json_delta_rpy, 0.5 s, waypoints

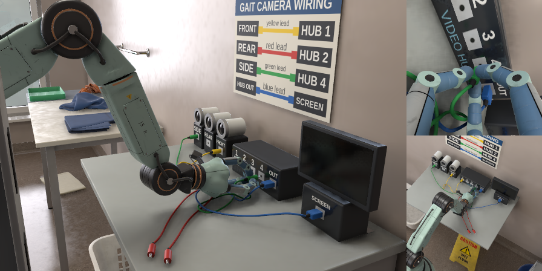R 693 -55 40, 97 5 -24, 19 -75 64, 7, tips 0 -10 145, 10 4 145, -11 8 145. Base. Camera 166 -791 427, 45 84 -29, 88 -47 0

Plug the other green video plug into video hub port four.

{"arm": {"position": {"x": 0.2, "y": 0.0, "z": 0.1}, "rotation": {"roll": 0.0, "pitch": 0.7, "yaw": -1.7}, "grip": 0.09, "thumb": {"thumb_x": 0.0, "thumb_y": 19.4, "thumb_z": -12.3}, "index": {"index_x": -26.2, "index_y": -13.4, "index_z": -20.0}, "middle": {"middle_x": 25.6, "middle_y": -15.8, "middle_z": -20.1}}, "base": {"forward": -0.4, "left": -0.3, "turn_left": 0.0}}
